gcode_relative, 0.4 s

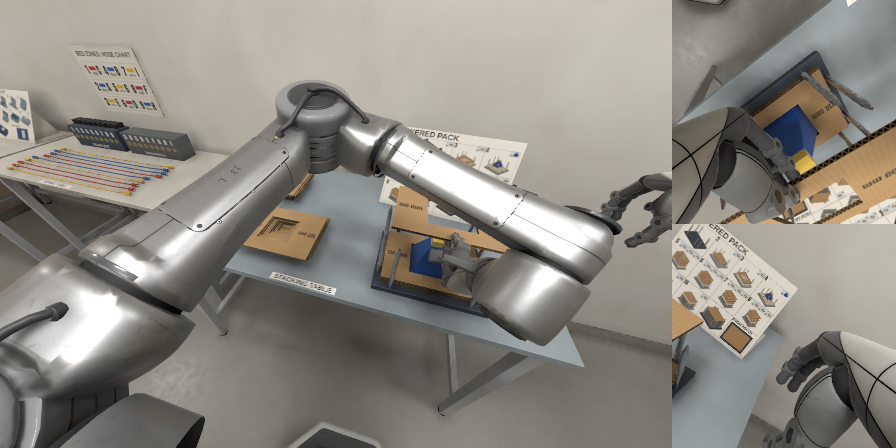R 581 -435 263, 8 1 -100, 99 -8 8, 56, tips 13 15 134, 26 87 135, 7 87 135, -11 43 71. L 510 -141 210, 100 -4 -6, 6 1 100, 2, tips 16 -37 134, 26 -54 135, 7 -55 135, -11 -46 60. Base. Head 14 41. Camera 136 17 553, 73 19 -66, 25 -97 0

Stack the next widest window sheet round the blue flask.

T1 G91 G1 X0.0 Y0.0 Z0.0 A0.0 B0.0 C0.0 S56.3
T2 G91 G1 X0.2 Y-0.6 Z-39.7 A-1.8 B1.2 C0.6 S0.0
